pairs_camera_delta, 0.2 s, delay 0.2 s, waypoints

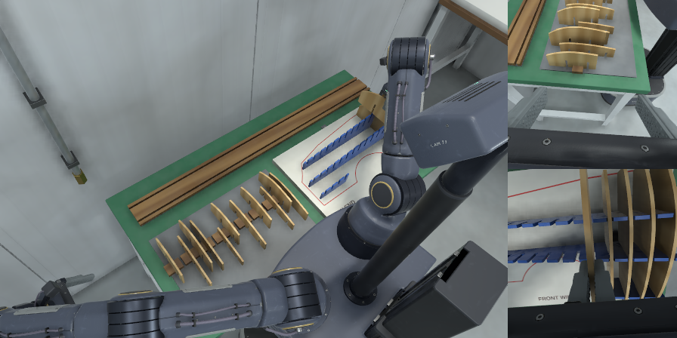R 482 -226 1412, -6 56 83, 79 -48 38, 5. L -374 313 948, 57 -1 82, 61 67 -42, 110. Base. Camera 1191, 5 -56 -83

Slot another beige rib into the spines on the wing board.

R: position x=+0 y=+6 z=+7 rotation rx=+0.2 ry=+0.2 rz=-0.3 grip=-5 | L: position x=-1 y=+0 z=+0 rotation rx=-0.1 ry=-0.1 rz=+0.1 | base forward=+1 left=+0 turn_left=+0.0
